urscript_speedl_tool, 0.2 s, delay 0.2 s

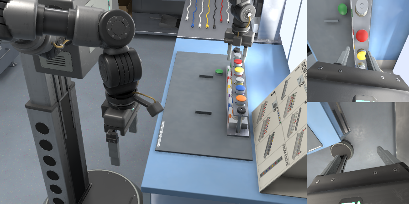R -69 596 672, 0 100 0, -28 0 -96, 110. L 343 753 1376, 1 100 0, 92 -1 -39, 49. Base. Camera 915, 0 58 82, 100 0 0

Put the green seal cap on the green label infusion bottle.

speedl(in_tool([0.000, 0.000, 0.000, 0.00, 0.00, 0.00]), a=5) # right
rq_move(0) # right
speedl(in_tool([0.061, -0.069, -0.004, 0.00, -0.01, 0.72]), a=5) # left
rq_move(142) # left
set_base([0.000, 0.000, 0.00])
